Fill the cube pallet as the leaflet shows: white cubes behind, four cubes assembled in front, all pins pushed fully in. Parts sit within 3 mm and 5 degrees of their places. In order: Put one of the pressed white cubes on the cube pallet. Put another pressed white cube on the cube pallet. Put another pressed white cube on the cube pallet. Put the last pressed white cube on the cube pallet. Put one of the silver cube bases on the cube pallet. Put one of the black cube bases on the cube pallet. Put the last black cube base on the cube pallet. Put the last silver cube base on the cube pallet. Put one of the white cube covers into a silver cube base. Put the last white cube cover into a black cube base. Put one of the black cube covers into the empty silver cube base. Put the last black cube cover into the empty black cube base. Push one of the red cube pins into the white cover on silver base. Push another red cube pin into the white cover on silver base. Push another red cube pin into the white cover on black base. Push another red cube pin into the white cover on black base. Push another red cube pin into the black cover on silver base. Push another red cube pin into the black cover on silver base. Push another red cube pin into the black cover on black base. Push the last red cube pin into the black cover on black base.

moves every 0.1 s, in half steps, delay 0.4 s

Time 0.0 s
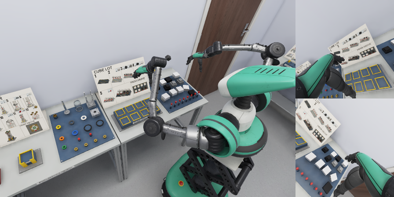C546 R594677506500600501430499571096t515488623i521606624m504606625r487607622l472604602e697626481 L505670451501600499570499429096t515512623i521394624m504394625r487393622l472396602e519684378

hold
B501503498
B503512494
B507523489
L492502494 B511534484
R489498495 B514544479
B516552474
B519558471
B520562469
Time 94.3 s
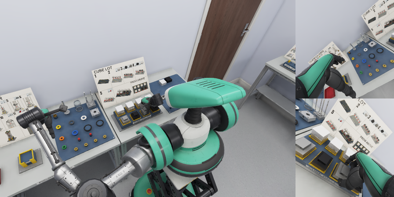C546 R509733448500600500449500586029t515517624i515576625m507545563r490543556l478542551e599686465 L397670362501600499551499414096t515512623i521394624m504394625r487393622l472396602e464649285

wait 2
R500502500
R499506502499502502500
R499510502
R500512500
R500512500
R501512498
hold
R500502500
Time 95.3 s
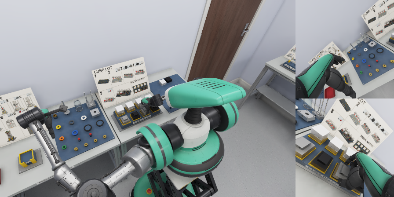C546 R509735449500600500450500586029t515517624i515576625m507545563r490543556l478542551e599687464 L397670362501600499551499414096t515512623i521394624m504394625r487393622l472396602e464649285

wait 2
Rt501517497i501483497
Rt500506499i500494499
Rt500499500i500501500
Rt500499500
Rt500498500i500502500
Rt500498500i500502500
Rt500494500i500506500m500499502r500499501l500499501
Rm500499505r500499502l500500503
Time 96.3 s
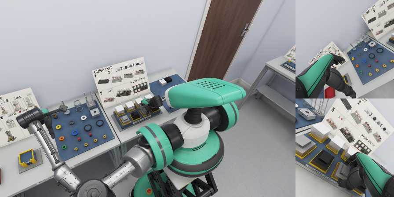C546 R509737449500600500450500586031t515516624i515578625m507545563r490543556l478542551e599688464 L397670362501600499551499414096t515512623i521394624m504394625r487393622l472396602e464649285

Rt500496500i500503500m500499506r500498506l500499504
Rt500499500m500500506r500499504l501497504
Rm500500506r500497504l501498505
Rm500499505r500499505
R500494500
R502470501m500500502l500500502
R503442503
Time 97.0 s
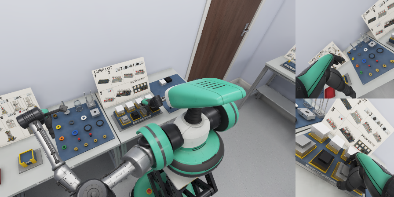C546 R509737449500600500450500586039t515509624i515584625m507544569r490541560l478540555e599688464 L397670362501600499551499414096t515512623i521394624m504394625r487393622l472396602e464649285

R510426522r500500501e513462510
R520428545e532458511
R530458573e557470509
R538494592
R542512602
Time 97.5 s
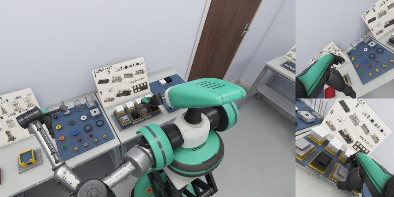C546 R510731449499600500450500586039t515509624i515584625m507544574r490540565l478539559e599686465 L397670362501600499551499414096t515512623i521394624m504394625r487393622l472396602e464649285

R544516603
R543514600
R543516600
R542516602e543492490
R542516602
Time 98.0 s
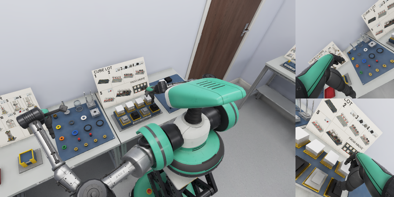C546 R518723468500600500450500586039t515509624i515584625m507544574r490540566l478539560e613680466 L397670362501600499551499414096t515512623i521394624m504394625r487393622l472396602e464649285

R542514602
R543518600
R542516602
R542516602501498498500
R542514602
